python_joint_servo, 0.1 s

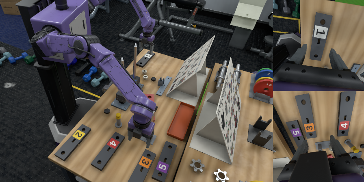R joints 114 16 -30 48 46 -81 90, 600 -515 885, -1 0 -100, -98 21 1, 72. L joints 127 45 32 106 -53 -66 -47, 488 271 827, 1 0 -100, 95 -30 1, 72. Torso joints 688. Base. Camera 655 -990 1631, -12 71 -69, 98 21 5
right.servo_j([1.986, 0.274, -0.521, 0.833, 0.799, -1.421, 1.576])
right.gripper.move(0.072)
left.servo_j([2.213, 0.793, 0.562, 1.855, -0.920, -1.154, -0.826])
left.gripper.move(0.072)
torso.move(0.688)
base.move(0.000, 0.000, 0.000)

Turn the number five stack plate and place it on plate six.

right.servo_j([1.979, 0.276, -0.519, 0.821, 0.800, -1.426, 1.579])
left.servo_j([2.208, 0.790, 0.565, 1.849, -0.917, -1.154, -0.829])
base.move(0.002, 0.000, 0.000)
